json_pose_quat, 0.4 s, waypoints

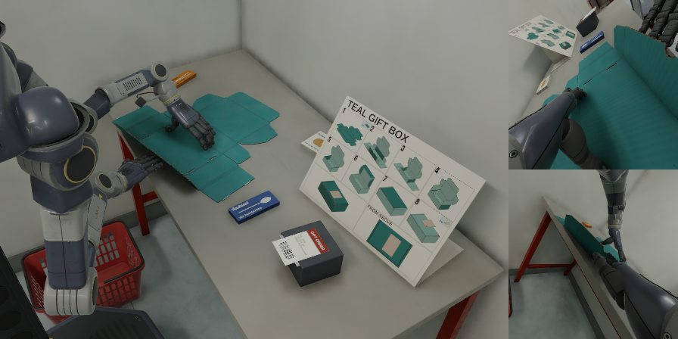R 317 109 799, 28 17 -95, 81 50 32, 26, tips 55 104 74, 27 141 101, 4 150 106, -16 141 102, -40 123 85. L 553 206 797, 2 -2 -100, -27 96 -2, 96, tips 15 37 105, 21 -130 107, 3 -132 108, -13 -131 104, -31 -125 83. Base. Camera -60 -914 1774, 47 59 -66, 78 -62 0
{"right": {"position": [0.317, 0.109, 0.799], "rotation": [0.080, 0.481, 0.861, 0.144], "gripper": 0.026, "thumb": [0.055, 0.104, 0.074], "index": [0.027, 0.141, 0.101], "middle": [0.004, 0.150, 0.106], "ring": [-0.016, 0.141, 0.102], "little": [-0.040, 0.123, 0.085]}, "left": {"position": [0.553, 0.206, 0.797], "rotation": [0.008, -0.138, 0.990, -0.009], "gripper": 0.096, "thumb": [0.015, 0.037, 0.105], "index": [0.021, -0.130, 0.107], "middle": [0.003, -0.132, 0.108], "ring": [-0.013, -0.131, 0.104], "little": [-0.031, -0.125, 0.083]}, "base": [0.000, 0.000, 0.000]}

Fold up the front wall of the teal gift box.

{"right": {"position": [0.337, 0.097, 0.813], "rotation": [0.066, 0.477, 0.868, 0.118], "gripper": 0.027, "index": [0.027, 0.143, 0.097], "middle": [0.004, 0.154, 0.101], "ring": [-0.019, 0.146, 0.094]}, "left": {"position": [0.550, 0.205, 0.786], "rotation": [0.001, -0.137, 0.991, -0.004], "thumb": [0.013, 0.034, 0.109], "middle": [0.003, -0.127, 0.112], "ring": [-0.012, -0.132, 0.104]}}
